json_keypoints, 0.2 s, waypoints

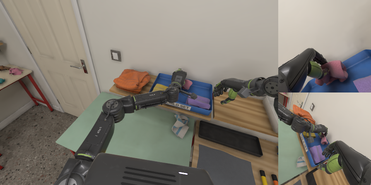R 575 -168 498, 13 11 -99, 75 64 17, 27, tips 15 26 124, 21 68 125, 4 68 125, -13 69 122, -28 71 109. L 765 10 423, 77 -8 -64, -64 0 -77, 6, tips 16 -36 123, 20 -57 126, 5 -56 126, -12 -83 122, -28 -90 109. Base. Camera 29 4 923, 69 28 -67, 38 -93 0
{"right": {"points": [559.1, -181.2, 616.0, 557.1, -183.3, 493.7, 592.7, -153.1, 501.8], "thumb": [15.2, 25.8, 124.5], "index": [21.1, 68.4, 125.0], "middle": [4.3, 67.8, 125.3], "ring": [-12.7, 69.2, 121.8], "little": [-27.5, 70.9, 109.4]}, "left": {"points": [673.1, 19.5, 499.2, 756.7, 9.6, 412.7, 773.3, 9.6, 432.6], "thumb": [15.5, -36.0, 123.3], "index": [20.3, -57.4, 126.2], "middle": [4.7, -56.3, 126.1], "ring": [-12.1, -83.3, 121.9], "little": [-28.0, -90.0, 109.0]}, "base": [0.0, 0.0, 0.000]}

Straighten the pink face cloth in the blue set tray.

{"right": {"points": [558.9, -181.3, 616.1, 556.9, -183.4, 493.8, 592.5, -153.2, 501.9], "thumb": [15.3, 25.5, 124.5], "middle": [4.3, 68.0, 125.3], "ring": [-12.7, 70.0, 121.8], "little": [-27.4, 71.2, 109.4]}, "left": {"points": [666.1, 18.0, 503.7, 750.2, 9.0, 418.0, 763.6, 9.0, 433.5], "thumb": [17.6, -56.0, 115.7], "index": [19.8, -42.2, 120.2], "middle": [4.9, -48.2, 122.2], "ring": [-12.1, -83.5, 121.9], "little": [-28.4, -91.5, 108.4]}, "base": [0.0, 0.2, 0.000]}
